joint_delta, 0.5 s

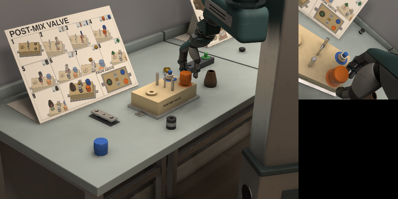R joints -21 63 132 -44 0, 378 141 97, -13 -5 -99, 92 36 -14, 36, tips 15 22 125, 21 76 126, 4 70 125. Torso joints 928. Base. Camera -1076 645 731, 87 -22 -43, -24 -97 1

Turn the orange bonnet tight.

R452498471533498497t500500500i500494499m500500500 B500500500
